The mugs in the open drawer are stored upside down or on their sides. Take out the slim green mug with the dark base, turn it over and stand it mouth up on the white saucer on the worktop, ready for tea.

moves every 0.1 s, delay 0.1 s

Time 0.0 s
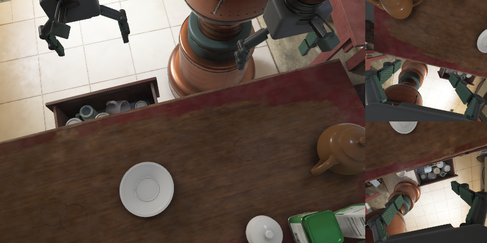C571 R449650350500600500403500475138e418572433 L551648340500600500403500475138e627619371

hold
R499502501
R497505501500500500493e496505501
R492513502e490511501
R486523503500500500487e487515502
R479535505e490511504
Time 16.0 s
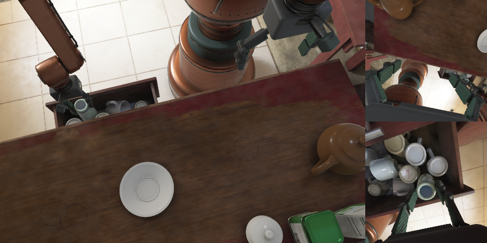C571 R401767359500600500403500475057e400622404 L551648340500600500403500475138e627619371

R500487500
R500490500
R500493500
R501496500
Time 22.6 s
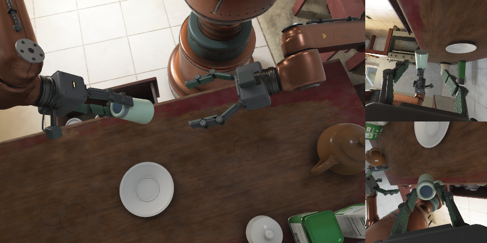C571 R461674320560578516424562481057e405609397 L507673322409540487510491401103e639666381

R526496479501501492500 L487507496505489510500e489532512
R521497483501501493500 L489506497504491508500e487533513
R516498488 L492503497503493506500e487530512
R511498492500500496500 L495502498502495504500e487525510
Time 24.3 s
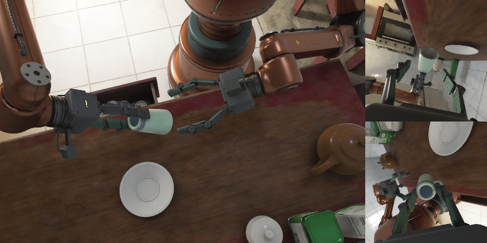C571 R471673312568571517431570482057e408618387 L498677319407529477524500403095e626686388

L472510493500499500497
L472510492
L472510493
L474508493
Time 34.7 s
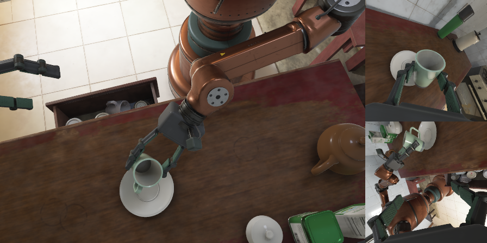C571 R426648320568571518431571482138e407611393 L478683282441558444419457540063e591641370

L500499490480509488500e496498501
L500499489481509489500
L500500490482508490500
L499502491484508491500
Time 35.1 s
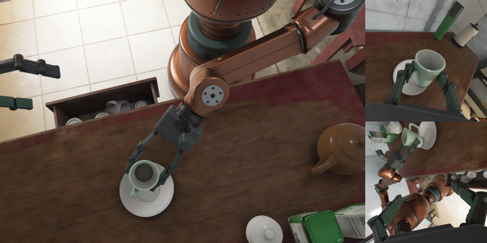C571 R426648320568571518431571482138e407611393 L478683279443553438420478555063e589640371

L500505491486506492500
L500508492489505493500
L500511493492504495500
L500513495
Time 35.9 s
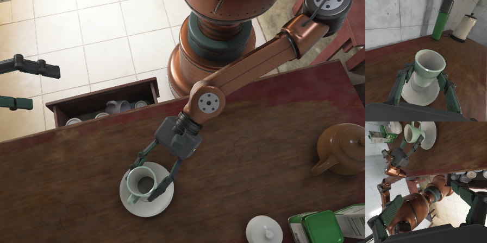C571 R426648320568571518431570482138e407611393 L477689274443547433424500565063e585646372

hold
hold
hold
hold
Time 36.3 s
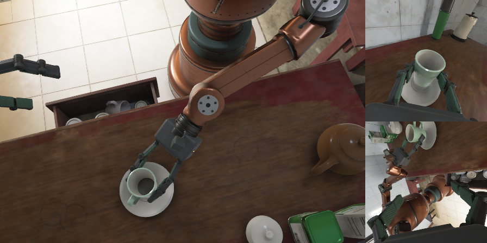C571 R426648320568571518431571482138e407611393 L477690274443547433424500565063e585647373

L501500500
L501501500
L501503500
L500505500
L500507499
L500509499499500501500
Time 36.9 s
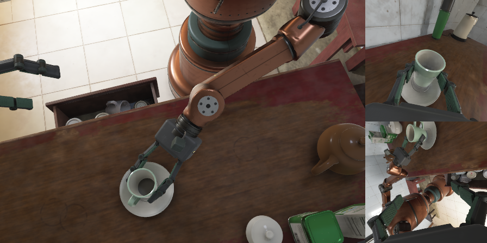C571 R426648320568571518431571482138e407611393 L477691274443547433424500565063e584648373

L500509499
L500509500
L501507500
L500506500
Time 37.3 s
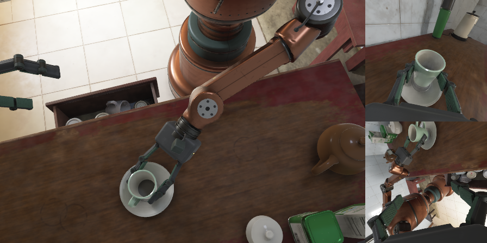C571 R426648320568571518431571482138e407611393 L477694273442546433424500565063e583651374

L501505500
L501504500
hold
L500501501
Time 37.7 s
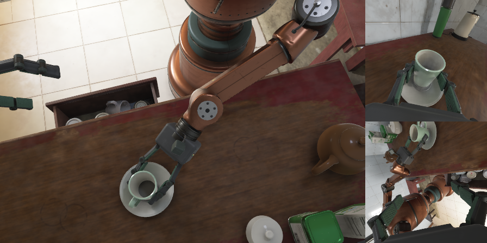C571 R426648320568571518431571482138e407611393 L477697273442546433424499565063e582653375

hold
hold
hold
L500500501500500500533
hold
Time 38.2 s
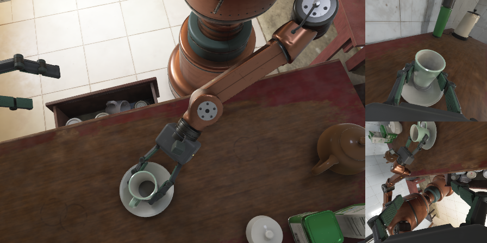C571 R426648320568571518431571482138e407611393 L477697273442546433424499565063e582653375

hold
hold
hold
hold
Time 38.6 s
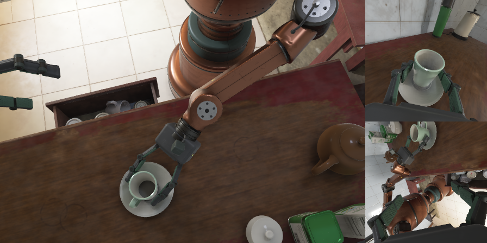C571 R426648320568571518431571482138e407611393 L477697273442546433424500565080e582653375

L501499500
hold
L501499500500500500508
hold
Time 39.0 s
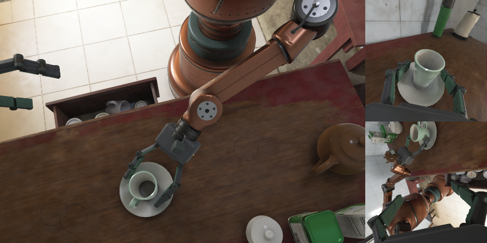C571 R426648320568571518431571482138e407611393 L477697273442546433424499565096e582653375

hold
hold
L501499501500500500505
L502498503
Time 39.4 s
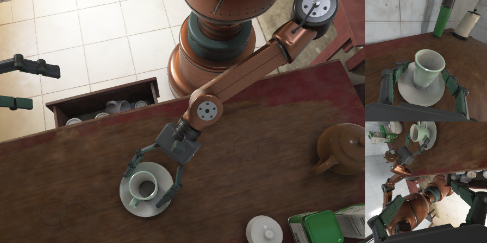C571 R426648320568571518431571482138e407611393 L477697273442546433424500565105e582653375

L505495506500500500505
L509493510
L513490513500500500505e529495491
L516488517e534493491
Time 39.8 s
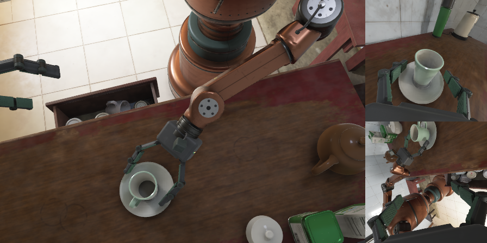C571 R426648320568571518431571482138e407611393 L478696275442546433424500565114e585653374

L518486519500500500506
L519484521
L520482522500501500506
L520480522
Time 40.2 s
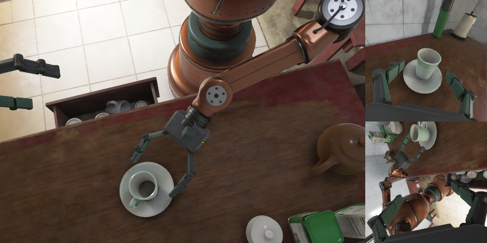C571 R426648320568571518431571482138e407611393 L483692280443546432424500565123e595651372

L521477523500501501505
L521474524
L522470525501500500504
L523467526e535475497
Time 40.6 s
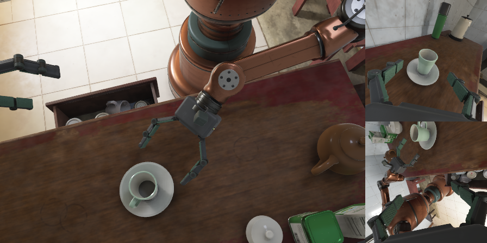C571 R426648320568571518431571482138e407611393 L490685287442546433424499565131e607649370

L523466525501500500504e533473497
L521469524e530475499
L517474519
L512480514
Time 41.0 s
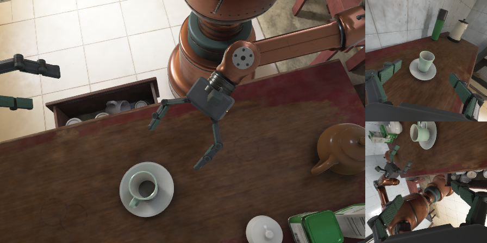C571 R426648320568571518431571482138e407611393 L496675295442546433424499565137e617642370

L508487509
hold
L502497503
hold
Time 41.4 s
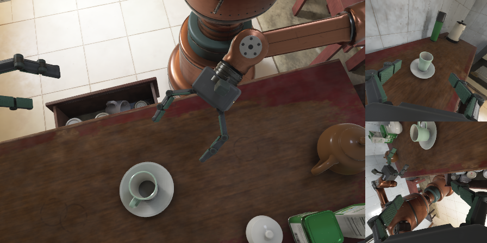C571 R426648320568571518431571482138e407611393 L499671298442546433424499565137e622638370

hold
hold
hold
hold
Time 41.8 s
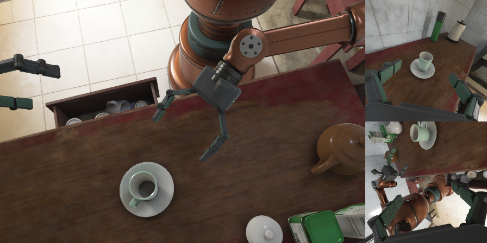C571 R426648320568571518431571482138e407611393 L499671298442546433424499565137e622638370

hold
hold
hold
hold
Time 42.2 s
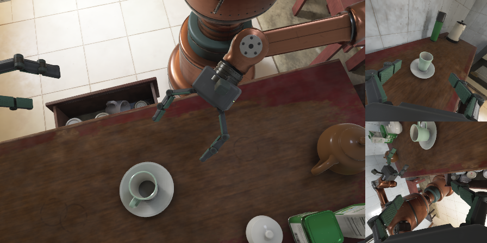C571 R426648320568571518431571482138e407611393 L499671298442546433424499565137e622638370

done
